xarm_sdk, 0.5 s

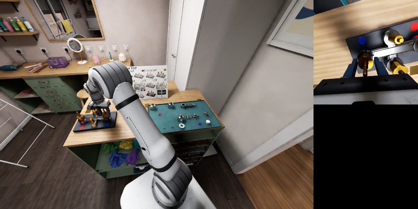R 632 158 87, -1 0 -100, 53 85 -1, 46. Base. Head -31 43. Camera -5 107 657, 63 -38 -68, -51 -86 0
arm.set_servo_cartesian([632.1, 158.3, 86.6, -179.4, -0.5, 148.2])
arm.set_gripper_position(358)
base.move(0.0, 0.0, 0.0)
head.move(-30.9, 42.7)

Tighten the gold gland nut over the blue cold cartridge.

arm.set_servo_cartesian([632.2, 158.2, 86.4, -179.8, -0.4, 148.1])
arm.set_gripper_position(234)
base.move(-0.1, 0.0, 0.0)
head.move(-30.8, 42.7)
